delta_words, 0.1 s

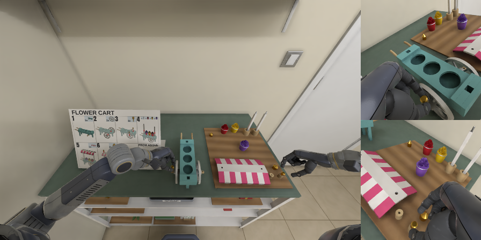R 475 529 270, -35 93 -15, -41 0 91, 17, tips 15 24 124, 15 69 125, 6 44 75, -10 40 66, -22 39 60. L -38 513 275, 38 91 -13, -43 5 -90, 2, tips 15 -35 125, 16 -59 125, 7 -45 63, -10 -42 56, -22 -42 51. Base. Head 0 41. Camera 609, 0 66 75, 100 0 0

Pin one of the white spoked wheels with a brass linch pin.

R right 0 close 1t500500500i500500500m499500499r500500500l500500500 L down 2 close 2t501489497i501510497m500500500r500500500l500500500 B500500500
